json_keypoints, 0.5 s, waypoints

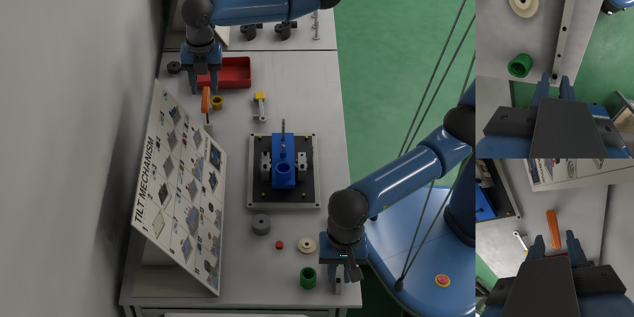R 685 -226 168, 0 0 -100, 90 -43 0, 40. L 605 326 51, 0 0 -100, -90 44 0, 22. Base. Camera 1071 986 1286, -24 -63 -74, -92 40 -4
{"right": {"points": [684.7, -226.7, 288.4, 657.8, -213.6, 168.3, 712.2, -239.2, 168.4]}, "left": {"points": [604.4, 325.6, 171.0, 586.2, 334.9, 51.0, 623.7, 316.6, 51.1]}, "base": [0.0, 0.0, 0.000]}

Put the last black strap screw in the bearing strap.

{"right": {"points": [684.5, -226.7, 288.5, 657.7, -213.6, 168.5, 712.0, -239.1, 168.5]}, "left": {"points": [603.3, 325.8, 157.0, 595.1, 330.1, 37.0, 613.1, 321.3, 37.1]}, "base": [-0.1, -0.1, 0.000]}
